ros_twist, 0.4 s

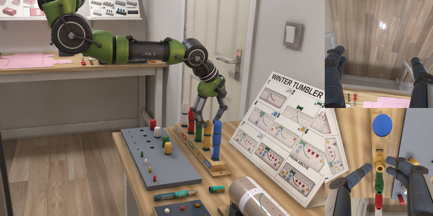R 585 -284 121, 0 0 -100, -100 -4 0, 28, tips 0 -23 145, 12 22 146, -12 22 146. L 253 741 238, 0 0 -100, -100 0 0, 126, tips 0 75 145, 12 -74 147, -12 -74 147. Base. Camera 72 -1178 519, 34 88 -33, 93 -36 2

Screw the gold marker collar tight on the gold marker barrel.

right_twist: {linear: {x: -0.003, y: 0.007, z: -0.001}, angular: {x: 0.00, y: 0.00, z: 0.09}}
right_gripper: {position: 0.030}
right_thumb: {thumb_x: 0.000, thumb_y: 0.003, thumb_z: -0.001}
right_index: {index_x: 0.000, index_y: 0.000, index_z: 0.000}
right_middle: {middle_x: 0.000, middle_y: 0.000, middle_z: 0.000}
left_twist: {linear: {x: 0.000, y: 0.000, z: 0.000}, angular: {x: 0.00, y: 0.00, z: 0.00}}
left_gripper: {position: 0.126}
left_thumb: {thumb_x: 0.000, thumb_y: 0.000, thumb_z: 0.000}
left_index: {index_x: 0.000, index_y: 0.000, index_z: 0.000}
left_middle: {middle_x: 0.000, middle_y: 0.000, middle_z: 0.000}
cmd_vel: {linear: {x: 0.000, y: 0.000}, angular: {z: 0.000}}
